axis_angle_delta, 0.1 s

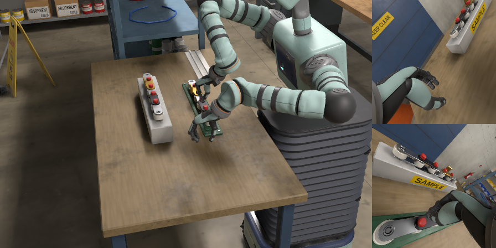R 438 -16 89, 0 0 -100, 70 -72 0, 0, tips 12 39 103, 19 37 104, 5 40 102. L 510 299 131, 0 -1 -100, -94 34 0, 30, tips 13 -18 104, 20 -61 106, 5 -61 105. Base. Camera 771 1466 936, -15 -83 -53, -98 20 -4

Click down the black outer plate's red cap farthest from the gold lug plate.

right position: 1.2 -1.8 4.0; rotation: -0.78 -0.43 -0.45 0.1; thumb: 0.1 -0.3 -0.1; index: 0.1 0.7 0.0; middle: 0.0 0.6 0.2
left position: -0.2 0.0 0.1; rotation: 0.30 -0.95 0.06 0.1; thumb: 0.0 0.0 0.0; middle: 0.0 0.1 0.0
